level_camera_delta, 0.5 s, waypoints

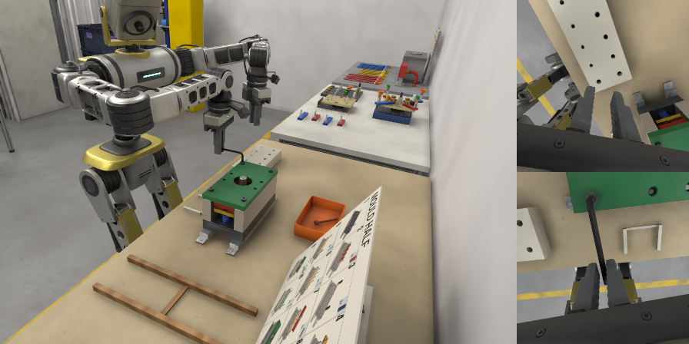R -92 424 921, 0 100 0, -31 0 -95, 11. L 12 385 1085, 0 100 0, 50 0 -87, 22. Base. Camera 1436, 3 47 88, 100 -6 0

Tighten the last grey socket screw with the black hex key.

R565502474500496500500 L499500499500500500500 B500500499
